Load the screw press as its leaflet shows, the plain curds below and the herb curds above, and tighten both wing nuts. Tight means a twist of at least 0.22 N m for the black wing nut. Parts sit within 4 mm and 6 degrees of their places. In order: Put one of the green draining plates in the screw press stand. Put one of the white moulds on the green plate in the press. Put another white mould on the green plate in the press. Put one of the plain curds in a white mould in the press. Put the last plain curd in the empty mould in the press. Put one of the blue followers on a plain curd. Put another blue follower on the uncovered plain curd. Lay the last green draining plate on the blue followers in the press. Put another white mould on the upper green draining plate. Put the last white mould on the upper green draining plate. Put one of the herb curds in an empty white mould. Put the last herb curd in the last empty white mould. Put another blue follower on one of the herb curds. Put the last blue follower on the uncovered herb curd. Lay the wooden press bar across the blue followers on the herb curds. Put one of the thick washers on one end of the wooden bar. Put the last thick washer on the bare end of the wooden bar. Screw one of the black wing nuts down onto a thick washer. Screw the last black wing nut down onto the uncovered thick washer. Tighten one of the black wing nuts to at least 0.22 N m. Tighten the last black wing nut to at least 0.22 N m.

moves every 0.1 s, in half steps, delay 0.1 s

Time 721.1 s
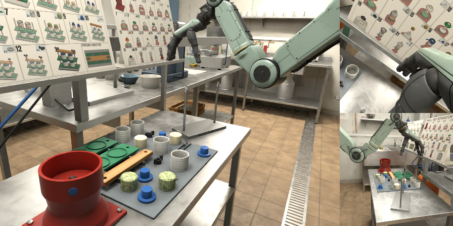C518 R513525516503600500415502552115t519487648i527625649m505626650r484626645e583528460

hold
R502500502
R506500503 B501500502
R508500503500502500500 B501500505
R508500503 B502500508
R511500506500502500500 B503500510
R515500509500502500500 B503500512
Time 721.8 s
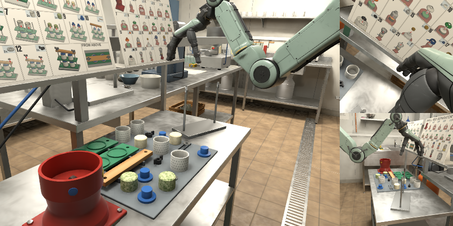C518 R512524515502600500414502551115t519487648i527625649m505626650r484626645e582528460

R520500513500504500500 B503500514
R526500516500504500500 B504500516
R529500521500506500500 B505500517
R533500524500506500500 B505500518
R536500526500506498500 B505500520
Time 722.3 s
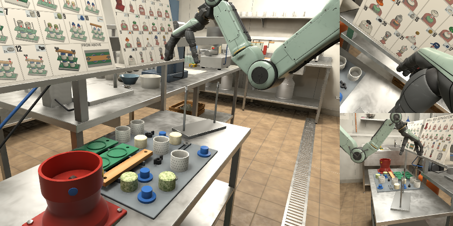C518 R510525513502600500413502550115t519487648i527625649m505626650r484626645e580529459

R538500529500508498500 B505500521
R540500529500508500500 B506500522
R543500531500508500500 B506500523
R543500535500508500500 B506500523
R545500536500508500500 B506500523
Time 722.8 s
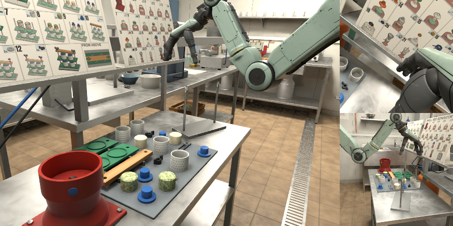C518 R509525512502600500413502549115t519487648i527625649m505626650r484626645e578530458

R547498536500508500500 B507500525
R545500534500508498500 B507500525
R543502535500510498500 B507500523
R544502538500510500500 B506500521
R546498538500508500500 B505500520
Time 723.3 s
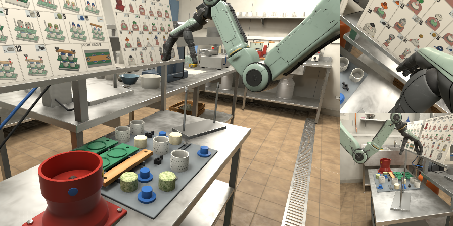C518 R508525512502600500413502549115t519487648i527625649m505626650r484626645e576531458

R545498536500508500500 B504500518
R541498533500508500500 B504500516
R538500530500508498500 B504500514
R532500530500508498500 B504500513
R526500525500506500500 B503500512
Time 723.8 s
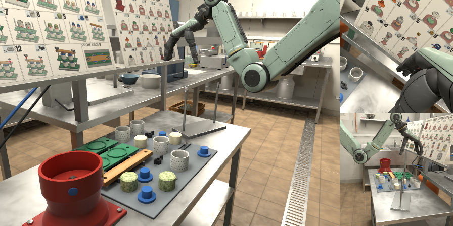C518 R510525513503600500413502550115t519487648i527625649m505626650r484626645e575532458

R525500522500504500500 B502500510
R523500518500504500500 B502500507
R520498515500504500500 B501500505
R512500512500504500500
R509500510
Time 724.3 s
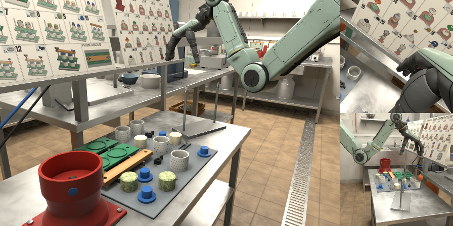C518 R512525515502600500414502551115t519487648i527625649m505626650r484626645e575532459

R507500507500502498500
R505500507
hold
hold
hold
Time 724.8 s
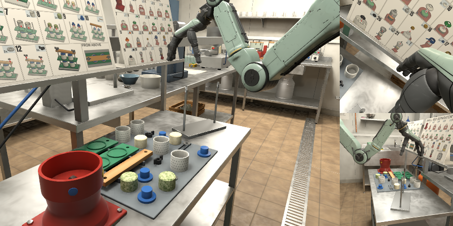C518 R513525517503600500415503552115t519487648i527625649m505626650r484626645e576531460

hold
Ri501500500r500492501
Ri502500500m501500500r500462497
Ri503500500m502500500r502429468
Rm503500500r502437444
Rr504468442
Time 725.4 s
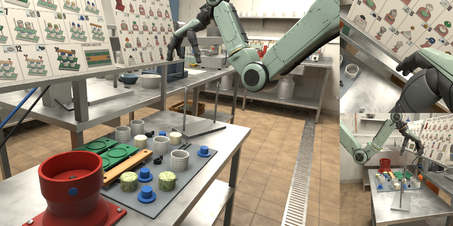C518 R513525517503600500415503552115t519487647i530625649m508626650r486551602e576531460

Rr501493466
hold
hold
R490504488t500503501i500494501m500497500
R478512472t500506501i500491501m500493500
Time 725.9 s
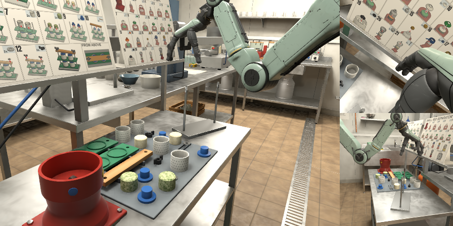C518 R512525516503600500415503552115t519487648i530623650m508625650r486548580e575532459

R467522456t500509501i500489500m500491500
R457534442i500496500m500490500
R448542433t500504500i500497500m500495500
R445546430t500504500m500496500
R445548430t500504501i500497500r500500499
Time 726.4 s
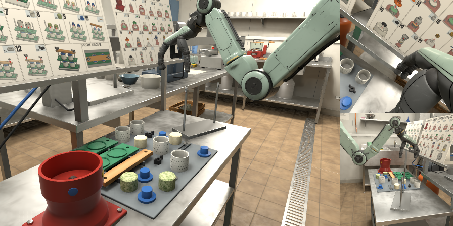C518 R500535500503600500415503552096t520498649i530613650m508614650r486548580e573537447

R445548430t500515502i500492501m500493500r500501497
R445548430t500501500i501500500m500499500r501500500
R443548430t500506500i500498500m500497500r500500499
R442550432t500494498i500504499m500503500r500500502
R442550434t500496499m500502500r500500501
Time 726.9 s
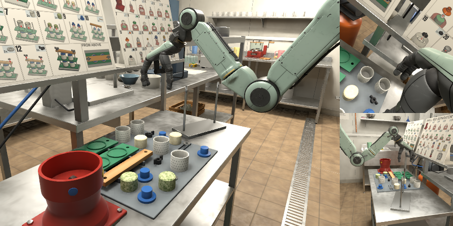C518 R482550479504600500415503552087t520504649i530610650m508610650r486548579e571542433

R442552436
R441550438
R437550441
R432552446
R429554454
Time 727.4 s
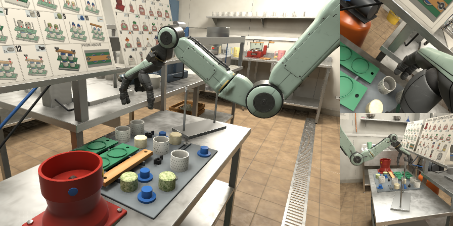C518 R464565462504600500415503552091t519501649i531612650m508612650r487548580e567542425

R426556459
R421554465
R420554471
R423550477501500504500
R426546480
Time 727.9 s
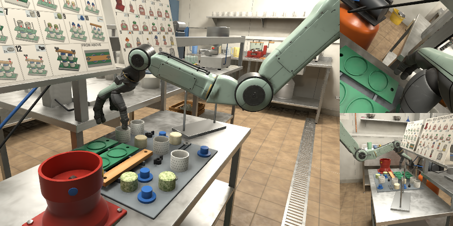C518 R443580454504600500415503552092t519501649i531612650m508612650r487548580e555534422

R436540483
R445534487
R449532488
R453532490
R462532494
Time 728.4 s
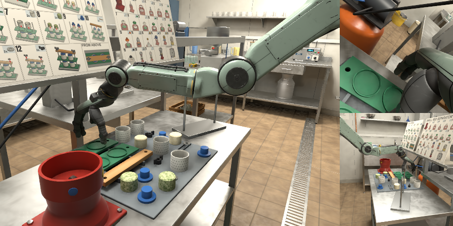C518 R429589450504600500415503552092t519501649i531612650m508612650r487548580e541522421

R476522498
hold
hold
hold
R500514502
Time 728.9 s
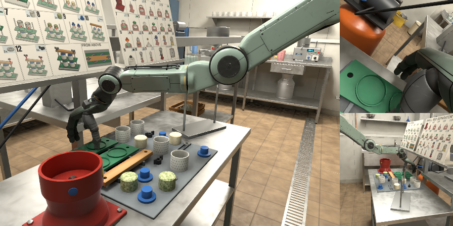C518 R426592450502600500415502552092t519501649i531612650m508612650r487548580e538518421

R500530502
R495530503
R491520505
R493510503
R500508500
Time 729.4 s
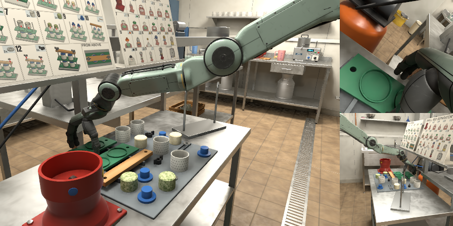C518 R425599450503600500415502552092t519500649i531612650m508612650r487548580e533511423

hold
R500502500
Rt500502500i500498500m500498500
Rt500506500i500494500m500495500
Rt500509500i500491500m500492500
